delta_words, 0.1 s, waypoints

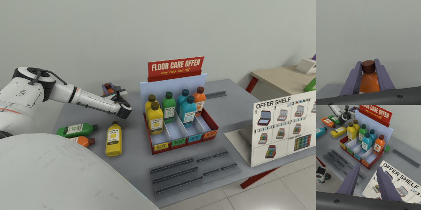R 438 178 220, -56 67 49, 66 0 75, 44. L -298 403 616, -55 3 84, 84 1 55, 32. Base. Head 36 42. Camera 592, 0 67 74, 100 0 0

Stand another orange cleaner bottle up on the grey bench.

R right 0 tipaway 0 L down 4 tipnear 1 close 10 B500500500 E496500
